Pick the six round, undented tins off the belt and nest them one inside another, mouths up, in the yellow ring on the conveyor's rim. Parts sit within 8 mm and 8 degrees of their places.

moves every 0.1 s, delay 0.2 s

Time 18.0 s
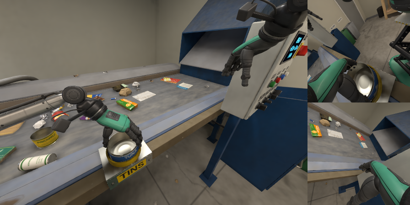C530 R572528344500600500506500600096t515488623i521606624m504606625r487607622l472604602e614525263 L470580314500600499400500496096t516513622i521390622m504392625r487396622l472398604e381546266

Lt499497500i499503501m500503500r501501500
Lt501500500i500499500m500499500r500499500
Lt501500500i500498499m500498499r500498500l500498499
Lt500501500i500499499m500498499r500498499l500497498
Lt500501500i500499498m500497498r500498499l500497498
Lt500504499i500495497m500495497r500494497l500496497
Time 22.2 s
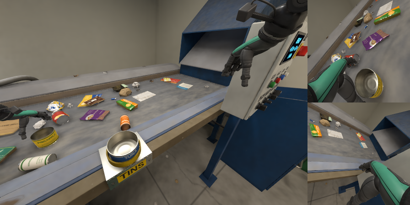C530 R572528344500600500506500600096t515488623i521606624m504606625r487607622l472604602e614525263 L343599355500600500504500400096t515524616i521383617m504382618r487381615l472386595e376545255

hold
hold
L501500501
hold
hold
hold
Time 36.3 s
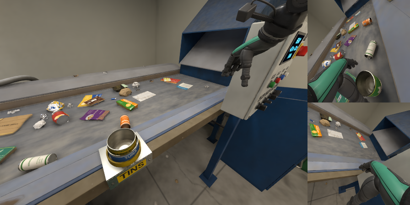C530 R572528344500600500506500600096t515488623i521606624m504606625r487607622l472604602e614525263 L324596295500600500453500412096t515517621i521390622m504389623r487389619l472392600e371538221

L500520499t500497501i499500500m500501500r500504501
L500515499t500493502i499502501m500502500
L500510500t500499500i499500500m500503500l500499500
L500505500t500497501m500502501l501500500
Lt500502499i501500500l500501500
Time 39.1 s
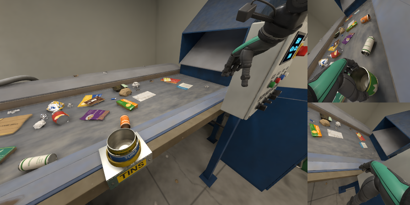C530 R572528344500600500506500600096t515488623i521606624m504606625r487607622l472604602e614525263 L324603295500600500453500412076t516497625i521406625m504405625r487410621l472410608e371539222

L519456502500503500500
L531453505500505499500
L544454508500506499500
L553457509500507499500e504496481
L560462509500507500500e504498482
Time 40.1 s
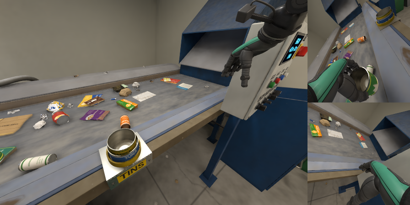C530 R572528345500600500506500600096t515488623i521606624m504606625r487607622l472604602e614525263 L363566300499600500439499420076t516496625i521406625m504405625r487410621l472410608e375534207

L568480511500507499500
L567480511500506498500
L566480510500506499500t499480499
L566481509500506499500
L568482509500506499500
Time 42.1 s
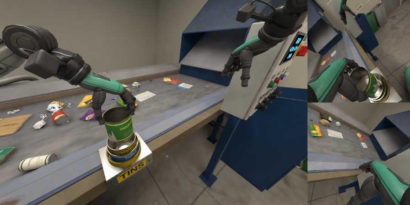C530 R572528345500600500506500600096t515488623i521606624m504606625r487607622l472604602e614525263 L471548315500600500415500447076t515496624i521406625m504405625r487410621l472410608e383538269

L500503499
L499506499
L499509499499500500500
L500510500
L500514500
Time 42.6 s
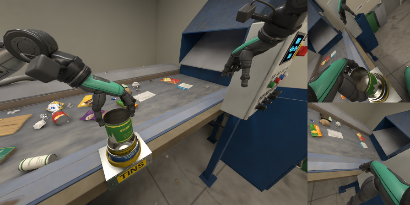C530 R572528345500600500506500600096t515488623i521606624m504606625r487607622l472604602e614525263 L471550315500600500415500447076t515496624i521406625m504405625r487410621l472410608e382539268

L500518500
L500523500
L500527499
L500529499
L500528499
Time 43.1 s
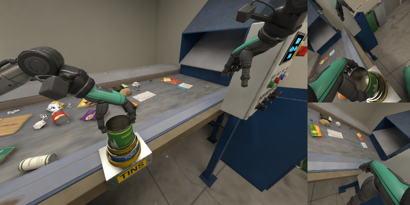C530 R572528345500600500506500600096t515488623i521606624m504606625r487607622l472604602e614525263 L471559315500600499415500447076t515496624i521406625m504405625r487410621l472410608e381542265

L500520499
L500511499
L501503500
hold
L500500500
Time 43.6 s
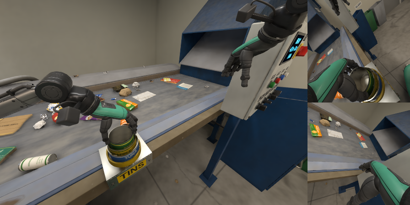C530 R572528345500600500506500600096t515488623i521606624m504606625r487607622l472604602e614525263 L471569314500600499415500447076t515496624i521406625m504405625r487410621l472410608e380544263

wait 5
L500500499
hold
hold
hold
Lt500490500i500505500m501503500r500502500
Lt500501500i500501500m500501500r500501500
Li500499500m500499500r500499500l500499500
Lt500501500i500498500m500498500r500498500l500498500
Lt500501500i500497500m500497500r500497500l500497499
Lt500502500i500497500m500497500r500497500
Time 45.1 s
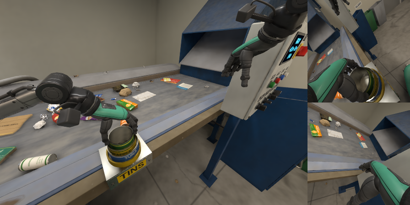C530 R572528345500600500506500600096t515488623i521606624m504606625r487607622l472604602e614525263 L471569314500600499415500447080t515499624i521405625m504404625r487409621l472408608e379544263

L500500500t500509500i500494500m500492500r500491500l500492497
Lt500510499l500492497
Lm500496500r500493500l500493497
Li500498500r500495500l500494497
Lt500501500m500501500
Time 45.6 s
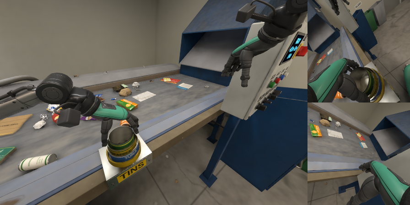C530 R572528345500600500506500600096t515488623i521606624m504606625r487607622l472604602e614525263 L471569314500600499415500447096t515509624i521398625m504395625r487399621l472401605e379544263

hold
hold
hold
L499495500
L498486499
L490477498500498500500
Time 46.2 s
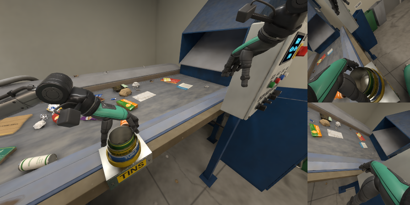C530 R572528345500600500506500600096t515488623i521606624m504606625r487607622l472604602e614525263 L471569314500600499415500447096t515510624i522396625m504396625r487396621l472397603e379544263

L476472496500494500500
L459473493499486499500
L444479490498477498500
L432486489497472498500
L426492489497470498500
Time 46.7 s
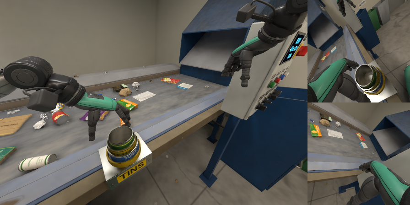C530 R572528345500600500506500600096t515488623i521606624m504606625r487607622l472604602e614525262 L459558312502600498423500436096t515510624i522396625m504396625r487396621l472397603e374539249

L424497489498471497500e498486420
L425500488498472497500
L426502487498473497500
L426503486498474498500
L425504486499474498500e516497453
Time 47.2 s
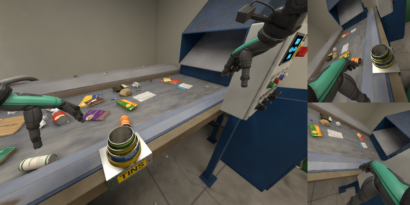C530 R572529345500600500506500600096t515488623i521606624m504606625r487607622l472604602e614526263 L423556307509600497463501407096t515510624i522396625m504396625r487396621l472397603e373533211

L424505486499475498500e516499462
L424506487500475498500e514499471
L424508488500475498500e512498479
L425507489500474498500e509496485
L425509488500474498500e506496492
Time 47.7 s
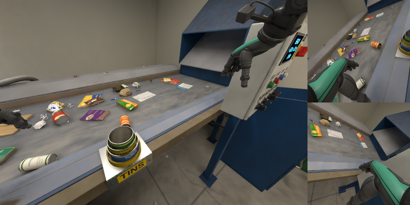C530 R572529345500600500506500600096t515488623i521606624m504606625r487607622l472604602e614525263 L386558300514599501506500400096t515510624i522396625m504396625r487396621l472397603e381531193

L426508489501474498500
L426511488501474498500
L425512488501474498500
L424513488501474499500
L425513488502473499500
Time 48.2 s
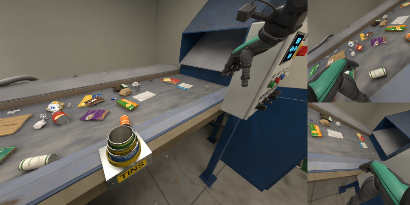C530 R572528345500600500506500600096t515488623i521606624m504606625r487607622l472604602e614525263 L349563294517598509549499413096t515510624i522396625m504396625r487396621l472397603e382529191

L427513488502472499500
L428514488503471499500
L429515489503470499500
L428518489503469499500
L429519491503467500500
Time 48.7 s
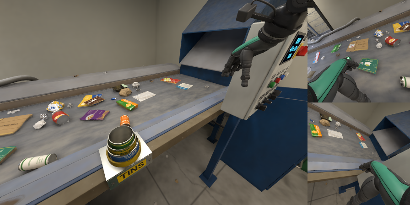C530 R572528345500600500506500600096t515488623i521606624m504606625r487607622l472604602e614525263 L312569287514597520583499445096t515510624i522396625m504396625r487396621l472397603e378528199

L432523491504465500500
L438527492504463501500
L449528493504464501500
L464526497503468502500
L479525499502476502500
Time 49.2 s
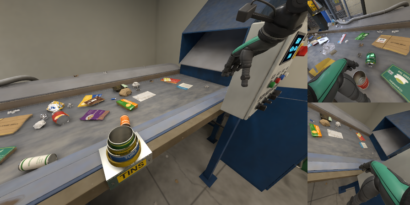C530 R572528345500600500506500600096t515488623i521606624m504606625r487607622l472604602e614525263 L278580282501595531600499500096t515510624i522396625m504396625r487396621l472397603e372532220

L490525502501486502500
L496520502500493501500
hold
L500503501
hold
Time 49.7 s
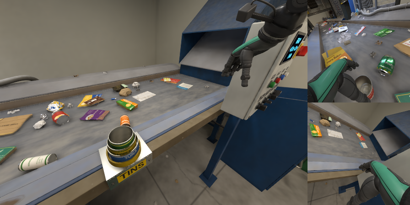C530 R572528344500600500506500600096t515488623i521606624m504606625r487607622l472604602e614525263 L269591281490594533596500530096t515510624i522396625m504396625r487396621l472397603e371536229

hold
hold
hold
L501500502
hold
hold
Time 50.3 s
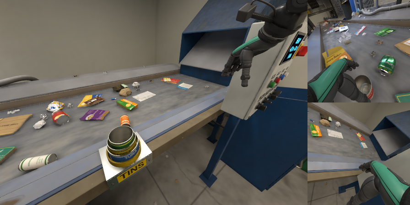C530 R572528345500600500506500600096t515488623i521606624m504606625r487607622l472604602e614525263 L270591281490594532595500530096t515510624i522396625m504396625r487396621l472397603e371536229

hold
L501508499501500500500t500496501i499502501m500503500r500503500l500502501
L502517498t500495501i499501500m500501500r500504500l500503502
L502522499t500489502i500504501m500502500
L501521500t500499500i500502500l499500500
L501516500t500495501i500504501m500503500l500501500
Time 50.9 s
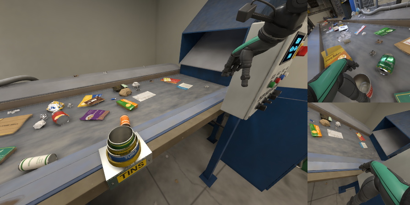C530 R572528345500600500506500600096t515488623i521606624m504606625r487607622l472604602e614525263 L270595281490594533596500530093t515506625i521398625m504398625r487399621l472399604e371537229

L500511500t500504499i500501500
L500505499
Ll499497499
hold
hold
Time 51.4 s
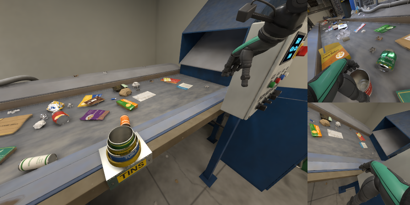C530 R572528345500600500506500600096t515488623i521606624m504606625r487607622l472604602e614525263 L270602281490594533596500530089t515505625i521401626m504401625r487400621l473404606e371538230

hold
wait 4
Lt500495500i500503500m500505500r500506500l500504502
hold
Lt500495500i500503499m500505500r500505500l500504502
Lt500495500i500503499m500505500r500506500l500504502
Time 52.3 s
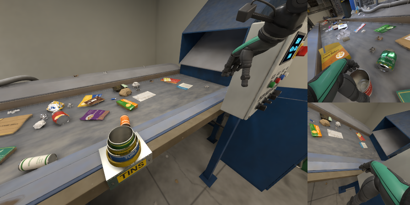C530 R572528345500600500506500600096t515488623i521606624m504606625r487607622l472604602e614525263 L270602281490594533596500530083t515502624i521404626m504404625r487404621l472404607e371538230

Lt500495500i500504500m500505500l501504502
Lt500495500i500506500m500505500r500505500l501504501
Lt500495500i500506500m500505500r500505500l500504501
Lt500495500i500505500m500505500r500505500l500504500
Lt500501500i500505500m501500500r500505500l499501499
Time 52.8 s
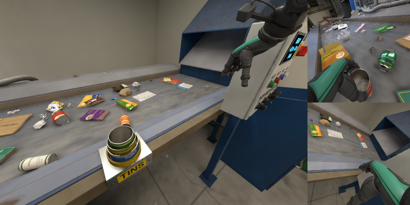C530 R572528345500600500506500600096t515488623i521606624m504606625r487607622l472604602e614525263 L270602281490594533596500530069t515495624i521411625m504411625r487412621l473413610e371538230

Lt500499500i500501500r500504500l499500499
Lt500491500i500503500m500502500l499499498
Lt501482499i500506500m500504499
Lt501479499i500510500m500506500
Lr500503500
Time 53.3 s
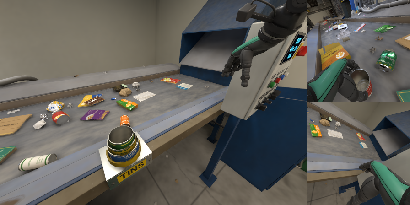C530 R572528345500600500506500600096t515488623i521606624m504606625r487607622l472604602e614525263 L270602281490594533596500530067t515494624i521413625m504411625r487417621l473417610e371538230

Lt500480499i500512500m500508500l500501500
hold
Lm500508499
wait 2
L500492500
L501483500
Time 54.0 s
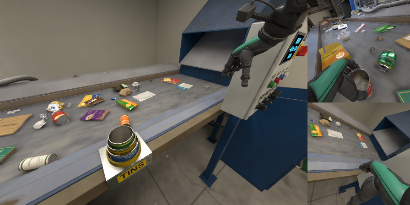C530 R572528345500600500506500600096t515488623i521606624m504606625r487607622l472604602e614525263 L270602281490594533596500530066t515494624i521414625m504412625r487418621l473417609e371538230

L503471500500501500500
L508464501500503500500
L518457502500513500500e503485468
L529455505500524500500e506485459
L541456506500533500500e509487454
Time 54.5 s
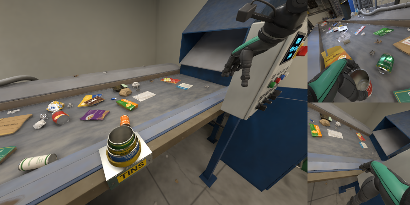C530 R572528344500600500506500600096t515488623i521606624m504606625r487607622l472604602e614525262 L274588282492594533597500523066t515494624i521414625m504412625r487418622l473417609e372533223

L550459509500536499500e511491456
L556463511500537499500
L560466512501536499500
L563472512500535499500
L566474513500534499500
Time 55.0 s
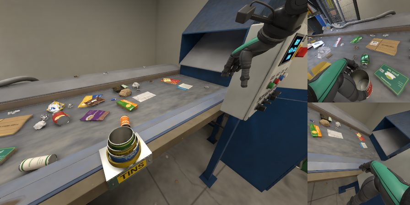C530 R572529345500600500506500600096t515488623i521606624m504606625r487607622l472604602e614526263 L299569287511594532594501466066t515494624i521414625m504412625r487418622l473417609e377530203

L567478513500533499500
L568479512501533499500
L568479512501532498500
L569478513500531498500
L570480515500531499500
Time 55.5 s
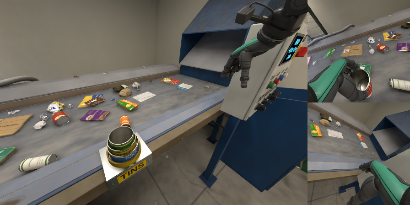C530 R572529345500600500506500600096t515488623i521606624m504606625r487607622l472604602e614526263 L332557292526594522562501422065t515494624i521414626m504412625r487418622l473417609e380532194

L571482516500531499500
L572484514500530499500
L573485513500530499500
L572485513500530499500
L571485513500530498500e488506527
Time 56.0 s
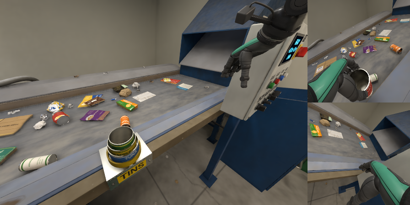C530 R572529345500600500506500600096t515488623i521606624m504606625r487607622l472604602e614526263 L367549298532594506516501401065t515493624i521414626m504412625r487418622l473417609e379534197

L571485514499530498500i498511499r501503500
L572486515500531499500
L573487515500531499500
L574487514500531499500
L574488513499531499500
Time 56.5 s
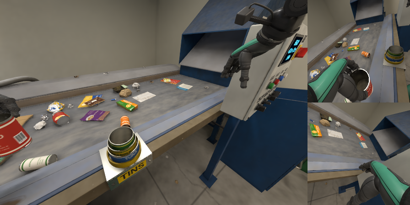C530 R572529345500600500506500600096t515488623i521606624m504606625r487607622l472604602e614526263 L402542304531594489465500406065t515494624i520414625m504413625r487418622l473417609e373536213

L573490513500531499500
L572490513500532499500
L572490513500533499500
L571491514500535499500
L568493513500535499500
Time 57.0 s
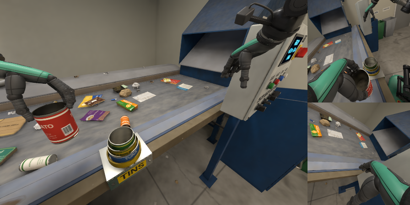C530 R572529345500600500506500600096t515488623i521606624m504606625r487607622l472604602e614526263 L438537310521594473421500439065t515494624i520414625m504413625r487418622l473417609e374536248

L562495511500534500500e540498570
L554497508500532500500e542495557
L543503506500525500500
L532507505500516499500
L518516502500507499500
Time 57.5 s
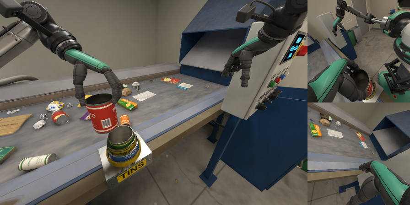C530 R572529345500600500506500600096t515488623i521606624m504606625r487607622l472604602e614525262 L466535315503594466401500490065t515494624i520414625m504413625r487418622l473417609e392535280

L507516501
L500512500
L499505500
hold
hold
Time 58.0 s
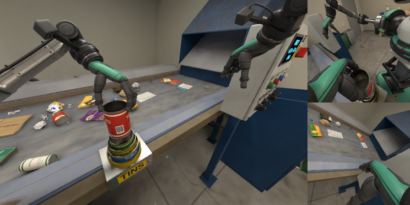C530 R572529345500600500506500600096t515488623i521606624m504606625r487607622l472604602e614526263 L471541316502594465400501496065t515494624i520414625m504413625r487418622l473417609e395538283

hold
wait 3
L500500499
hold
hold
hold
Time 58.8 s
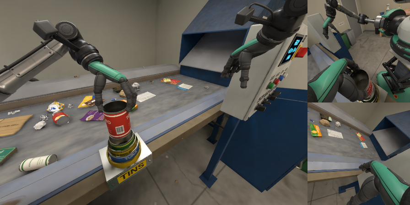C530 R572529345500600500506500600096t515488623i521606624m504606625r487607622l472604602e614526263 L471541316502594465400501496065t515494624i520414625m504413625r487418622l473417609e395538283

L499502499502500500500
L499505498503500500500t499479498m501507499
L499508498
L499509499
L500513500
L500518500
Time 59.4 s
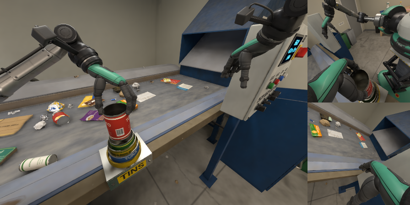C530 R572529345500600500506500600096t515488623i521606624m504606625r487607622l472604602e614526263 L470544315502595468400501496065t514494624i520414625m504413625r487418622l473417609e393539282

L500523499
L499525499
L499526499
L499526499e494506494
L500526500e494505494
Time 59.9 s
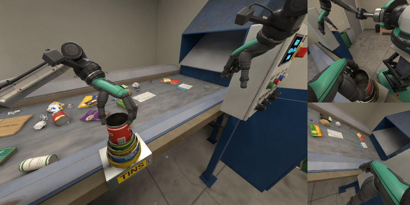C530 R572529345500600500506500600096t515488623i521606624m504606625r487607622l472604602e614526263 L470555315502595468400501496065t514494624i520414625m504413625r487418622l473417609e391544279

L500524500
L500517500
L500509500t501479499i500510500r500503500
L500503500
hold
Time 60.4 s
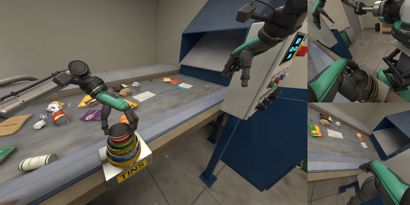C530 R572528345500600500506500600096t515488623i521606624m504606625r487607622l472604602e614525263 L470564315502595468400501496065t514494624i520414625m504413625r488419622l473417609e389546276

hold
hold
L500500500500500500500
hold
hold
hold
L500500500500500500500
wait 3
Lt501485499i499507500m501505500r500502500
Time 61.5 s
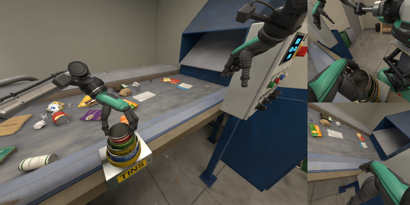C530 R572528345500600500506500600096t515488623i521606624m504606625r487607622l472604602e614525263 L470564315503595469400502496065t515493625i521414625m504413625r487419622l473417609e389546276

Lt500496500i500502500m500501500r500501500
Lt500501500i500499500m500499500r500499500l500499500
Lt500501500i500499500m500499500r500498500l500498500
Lt500501500i500498500m500498500r500497500l500497500
Lt500502500i500497500m500497500r500496500l500497500
Lt500506500i500493500m500494500r500490500l501496500
Lt500509500i500490500m500491500r500485500l500490497
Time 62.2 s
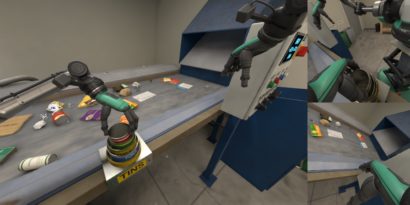C530 R572528345500600500506500600096t515488623i521606624m504606625r487607622l472604602e614525263 L470564315503595469400502496070t515496625i521412625m504410625r488418621l472415609e389546276

Lt500507500m500491500r500485499
Lr500486499l500494498
L500498500m500499500r499487499
L500491500499500501500m500502500r499496500l500499500
L500481503r500504501l500498499
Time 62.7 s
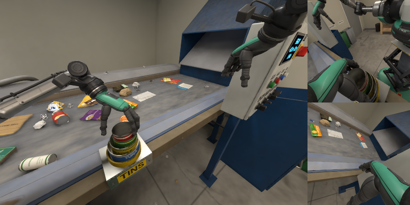C530 R572528345500600500506500600096t515488623i521606624m504606625r487607622l472604602e614525263 L470564315503595469400502496090t515505625i521401625m504400625r488398621l472404606e389546276

L499472510500496501500r500506501
L499468520500490501500
L498472530500480501500r500502500
L497479537500470501500
L495486541500464502500
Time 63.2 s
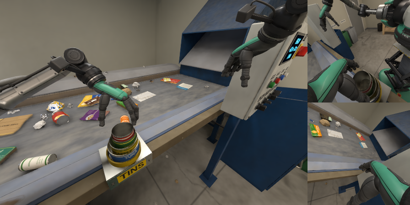C530 R572528345500600500506500600096t515488623i521606624m504606625r487607622l472604602e614525263 L470553320504595468401500487089t515505625i521401625m504402625r487400622l473403606e392542280

L494490542500462502500e497488497
L494494542501461502500e498488497
L494497541501461502500e499490498
L493501540500461502500e501492500
L492506538499461502500e502494502
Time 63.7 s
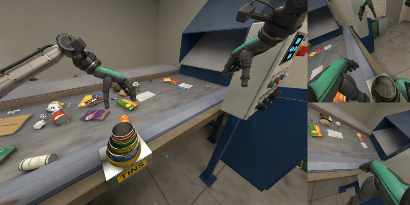C530 R572529345500600500506500600096t515488623i521606624m504606625r487607622l472604602e614525262 L468548341519595475427497432089t515505625i521401625m504402625r487401622l473403606e391537279

L492507536499462502500
L492510533499462502500
L492511531500461501500
L492513528500461501500
L492514525499462501500
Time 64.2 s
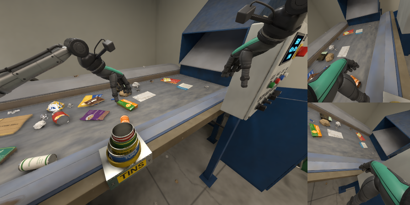C530 R572528345500600500506500600096t515488623i521606624m504606625r487607622l472604602e614525262 L464550359529595488484493402089t515505625i521401625m504402625r487401621l473403606e394534281

L491516522498462501500e515495512
L491519519498461501500e517495513
L491519517499461501500e519496514
L491522514499461501500e521500515
L492522512498461500500e524502516
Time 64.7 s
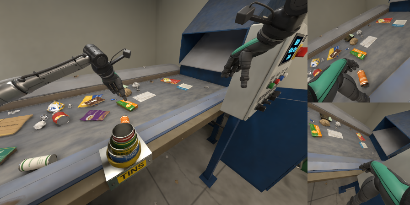C530 R572529345500600500506500600096t515488623i521606624m504606625r487607622l472604602e614526263 L460558372530595506548490413089t515505625i521401625m504402625r487401622l473403606e401533288

L493525508498462499500e525504516
L493526506498462499500e526506515
L493529503499462500500e526508514
L494531501499462499500
L494535499499462499500
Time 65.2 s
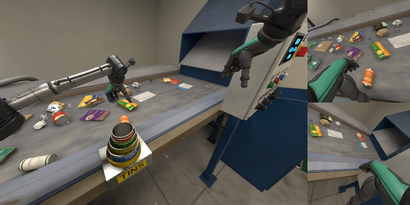C530 R572529345500600500506500600096t515488623i521606624m504606625r487607622l472604602e614526263 L456569377522595520591487461089t515505625i521401625m504402625r487401622l473403606e413534295

L495537499499463499500
L496541498499466499500
L497541497499472499500
L498537498500483499500
L500530499e506511501
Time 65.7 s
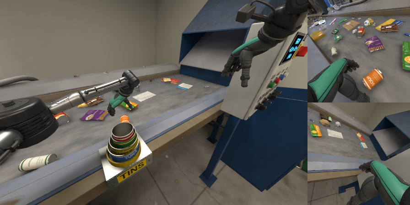C530 R572528345500600500506500600096t515488623i521606624m504606625r487607622l472604602e614525263 L453588377509595529597485521089t515505625i521401625m504402625r487401622l473403606e426543300

L500518499
hold
L500500500
hold
hold
